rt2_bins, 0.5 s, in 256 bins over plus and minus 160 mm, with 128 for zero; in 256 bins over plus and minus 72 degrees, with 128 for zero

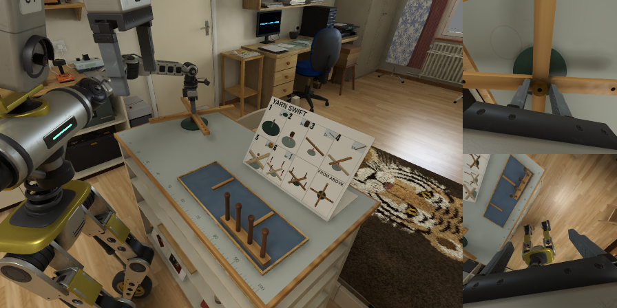R 386 -115 530, 0 0 -100, 0 -100 0, 110. L 273 706 87, 0 0 -100, 30 -96 0, 39. Base. Camera 574 -520 661, -7 82 -57, 100 8 0

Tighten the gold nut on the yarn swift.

0 128 128 128 128 128 128 0 128 128 128 128 128 134 254 128 128 128
